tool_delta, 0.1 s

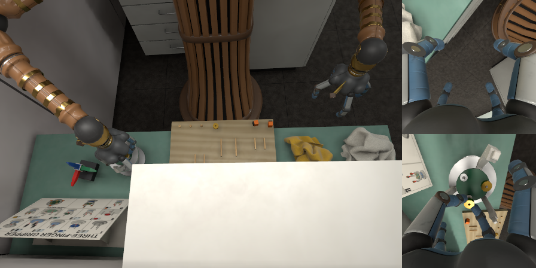R -406 974 271, 1 100 -1, 76 0 65, 19, tips 0 -19 178, 116 0 177, 1 20 178, -116 0 177. L 456 1016 515, 0 100 0, -100 0 2, 150, tips 0 85 179, 85 0 179, 0 -84 179, -84 0 179. Base. Camera 1125, -10 94 34, 99 10 0

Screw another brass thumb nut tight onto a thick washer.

R500500505500500500485t500509495i500500500m501486493r499500499 L500500500500500500501t500500500i500500500m500500500r500500500 B500500500
